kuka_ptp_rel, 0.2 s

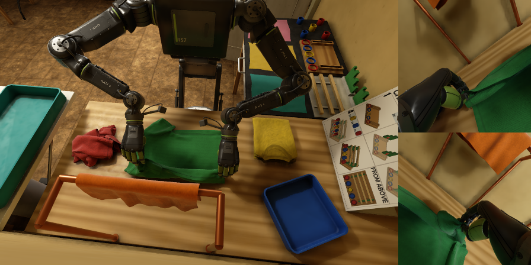R joints 82 46 -107 112 12 -57 93, 553 -154 105, 35 4 -94, 93 10 35, 0, tips 14 47 121, 23 57 125, 5 59 125, -12 53 122, -27 55 109. L joints 52 42 -75 106 7 -65 76, 557 154 62, 32 0 -95, -95 0 -32, 0, tips 15 -44 122, 19 -58 125, 4 -54 123, -13 -52 122, -27 -54 109. Torso joints 433. Base. Camera 837 92 812, -51 -5 -86, -10 100 0

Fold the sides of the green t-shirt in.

R: PTP_REL {A1 -3.03, A2 0.49, A3 -0.71, A4 2.23, A5 -5.70, A6 -2.80, A7 3.48}
L: PTP_REL {A1 -1.62, A2 0.44, A3 -0.15, A4 0.97, A5 -2.99, A6 0.19, A7 1.68}
